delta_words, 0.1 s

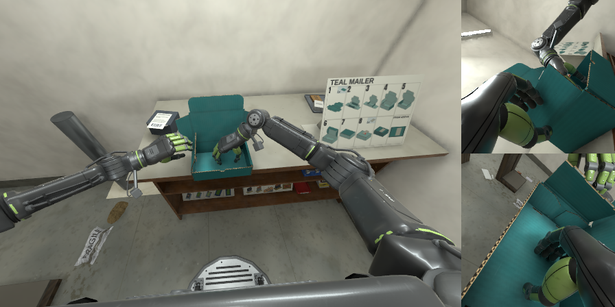R -10 513 409, -1 100 0, -99 -1 -11, 51, tips 16 15 123, 21 80 125, 4 82 125, -13 83 122, -28 85 109. L -168 435 391, 54 60 58, -69 71 -9, 36, tips 16 -21 125, 21 -70 125, 4 -73 125, -13 -73 122, -27 -75 109. Base. Head -4 49. Camera 1350, 0 75 66, 100 0 0

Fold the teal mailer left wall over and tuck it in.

R right 3 down 11 near 1 tipright 1 open 4t500497500i500502500m500500500r500500500l500500500 L right 8 down 3 tipaway 1 ccw 1 open 3t500500500i501495501m501501500r500499500l500500500 B500500500
